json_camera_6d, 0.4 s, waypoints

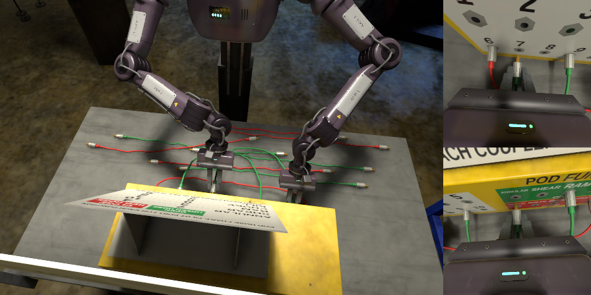R -25 125 891, -7 92 39, -99 -11 9, 16. L 240 194 930, -7 92 39, -99 -11 8, 16. Base. Camera 956, -1 -54 -84
{"right": {"position": [-0.025, 0.125, 0.891], "rotation": [-0.126, 0.379, -0.917, -0.990, -0.110, 0.091], "gripper": 0.016}, "left": {"position": [0.240, 0.194, 0.930], "rotation": [-0.115, 0.377, -0.919, -0.991, -0.105, 0.080], "gripper": 0.016}, "base": [0.000, 0.000, 0.000]}

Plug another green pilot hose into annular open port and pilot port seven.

{"right": {"position": [-0.028, 0.139, 0.882], "rotation": [-0.119, 0.380, -0.917, -0.991, -0.104, 0.085], "gripper": 0.000}, "left": {"position": [0.237, 0.209, 0.921], "rotation": [-0.121, 0.377, -0.918, -0.990, -0.113, 0.084], "gripper": 0.000}, "base": [0.000, 0.000, 0.000]}
